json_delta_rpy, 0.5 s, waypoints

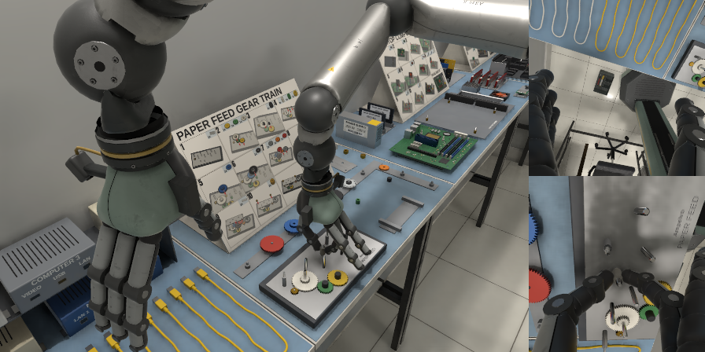R 447 -32 851, -9 -2 -100, -99 6 9, 7, tips 0 -12 145, 23 88 140, 0 12 147, -23 92 138. L 474 341 1121, 0 0 -100, 0 -100 0, 126, tips 0 76 145, 23 -74 147, 0 -74 147, -23 -74 147. Base. Camera 233 533 1426, 44 -71 -55, -87 -49 -5

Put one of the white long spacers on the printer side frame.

{"right": {"position": {"x": 0.1, "y": 0.0, "z": -4.9}, "grip": 0.00, "thumb": {"thumb_x": 0.0, "thumb_y": 4.1, "thumb_z": -1.2}, "index": {"index_x": 0.0, "index_y": 4.7, "index_z": -3.9}, "middle": {"middle_x": 0.0, "middle_y": -6.7, "middle_z": -2.3}, "ring": {"ring_x": 0.0, "ring_y": 2.2, "ring_z": -2.1}}, "left": {"position": {"x": 0.0, "y": 0.2, "z": -0.1}}, "base": {"forward": 0.0, "left": -0.1, "turn_left": 0.0}}
